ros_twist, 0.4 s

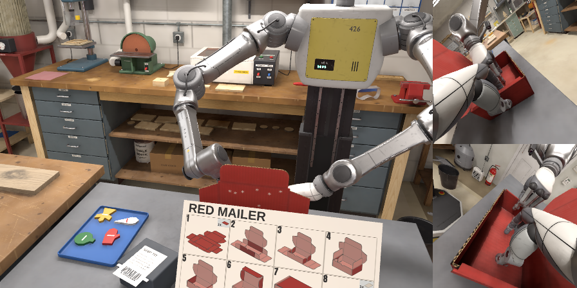R 560 -229 860, 0 -2 -100, -3 100 -2, 34, tips 13 16 134, 16 87 135, 7 47 80, -11 43 71. L 547 -99 879, 1 -17 -99, -7 98 -17, 0, tips 17 -38 133, 18 -58 133, 7 -48 67, -11 -47 60. Base. Camera 1480 -56 1568, -86 -26 -43, -28 96 -1

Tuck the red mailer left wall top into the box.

right_twist: {linear: {x: 0.005, y: -0.041, z: -0.020}, angular: {x: 0.00, y: 0.00, z: 0.00}}
right_gripper: {position: 0.034}
right_thumb: {thumb_x: 0.000, thumb_y: 0.000, thumb_z: 0.000}
right_index: {index_x: 0.001, index_y: -0.003, index_z: -0.001}
right_middle: {middle_x: 0.000, middle_y: 0.000, middle_z: 0.000}
right_ring: {ring_x: 0.000, ring_y: 0.000, ring_z: 0.000}
left_twist: {linear: {x: 0.001, y: 0.000, z: 0.001}, angular: {x: 0.00, y: 0.00, z: -0.02}}
left_gripper: {position: 0.000}
left_thumb: {thumb_x: -0.002, thumb_y: 0.046, thumb_z: 0.015}
left_index: {index_x: -0.005, index_y: -0.033, index_z: 0.013}
left_middle: {middle_x: 0.000, middle_y: 0.000, middle_z: 0.000}
left_ring: {ring_x: 0.000, ring_y: 0.000, ring_z: 0.000}
cmd_vel: {linear: {x: 0.000, y: 0.000}, angular: {z: 0.000}}
